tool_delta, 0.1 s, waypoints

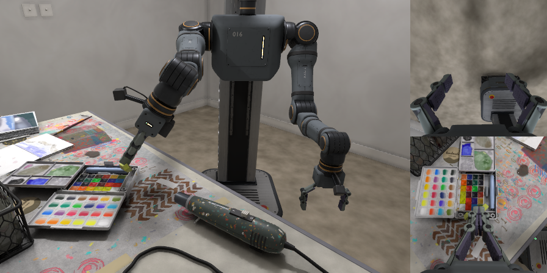R -183 329 609, -56 83 1, 4 2 100, 0. L 366 589 750, 0 100 0, -100 0 3, 106. Camera 1140, 0 41 91, 100 0 0

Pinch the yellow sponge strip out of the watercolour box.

R517517510505499490500 L500500500500500500500
